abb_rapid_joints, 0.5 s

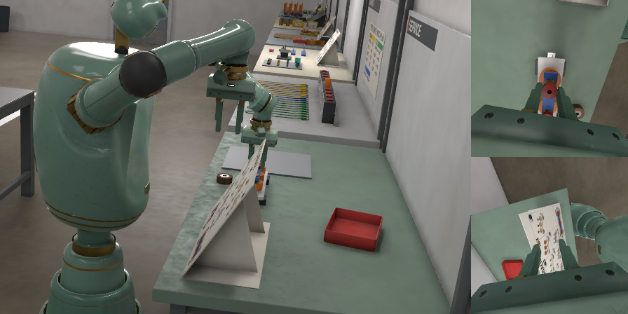R joints 138 52 -103 114 -101 122 -69, 384 -237 378, 0 0 -100, -100 4 0, 36. L joints 118 53 -129 109 117 -77 153, 450 294 125, 0 0 -100, -99 16 0, 29. Torso joints 351. Base. Camera 489 -1731 769, -5 95 -30, 99 8 9
T_ROB_R: MoveAbsJ [138.3,52.3,-103.5,113.5,-101.1,122.2,-69.5], vmax, fine, tool0;
T_ROB_R: g_MoveTo 35.7;
T_ROB_L: MoveAbsJ [117.6,53.2,-128.9,108.9,117.3,-77.4,152.7], vmax, fine, tool0;
T_ROB_L: g_MoveTo 28.7;
Set_torso [351.3];
Set_base [0.0,0.0,0.0];

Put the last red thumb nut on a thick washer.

T_ROB_L: MoveAbsJ [116.2,53.3,-129.0,108.8,115.7,-76.2,152.5], vmax, fine, tool0;
T_ROB_L: g_MoveTo 18.8;
